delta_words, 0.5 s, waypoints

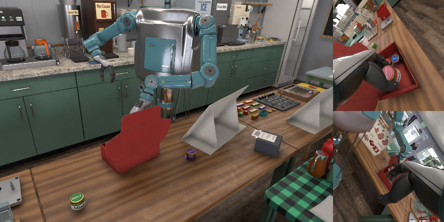R -324 429 1267, 2 98 -19, 80 -13 -58, 63, tips 15 8 125, 21 85 126, 4 86 126. L -118 568 994, 7 99 9, 59 -11 80, 42, tips 16 -16 124, 21 -74 125, 4 -73 125. Base. Camera 706, 2 44 90, 100 -4 0

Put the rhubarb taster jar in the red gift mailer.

R right 0 tipaway 0t500500500i500500500m500500500 L left 16 down 20 near 12 tipleft 1 close 15t503469492i499521494m501511497
